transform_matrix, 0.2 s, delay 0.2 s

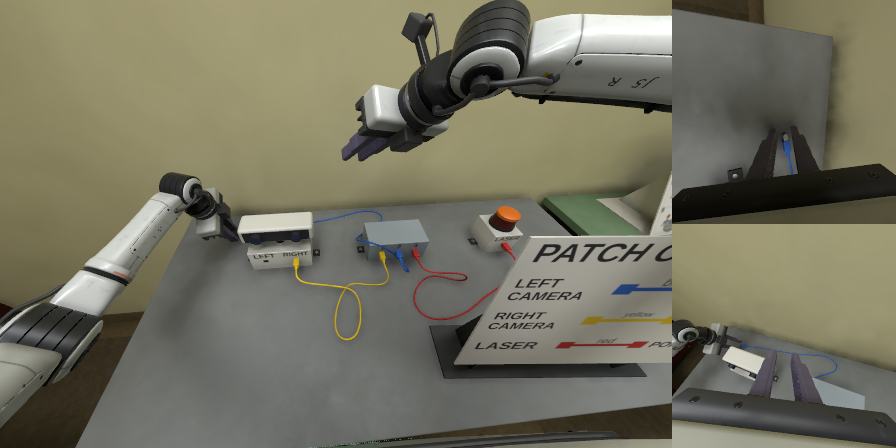R 563 -71 332, 60 38 -71, 29 -92 -25, 26. L 648 290 23, 34 -3 -94, 93 16 33, 26. Base. Head -4 46. Camera 151 -5 556, 70 -5 -72, -7 -100 0
right matrix: 0.748 0.292 0.596 0.563 0.059 -0.924 0.378 -0.071 0.661 -0.247 -0.708 0.332; gripper: 0.026
left matrix: -0.141 0.930 0.341 0.648 0.987 0.160 -0.029 0.290 -0.081 0.332 -0.940 0.023; gripper: 0.026
base: 0.000 0.000 0.000
head: -0.067 0.800

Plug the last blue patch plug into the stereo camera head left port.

left matrix: -0.140 0.928 0.344 0.650 0.987 0.159 -0.028 0.290 -0.081 0.336 -0.938 0.018; gripper: 0.000
head: -0.065 0.797
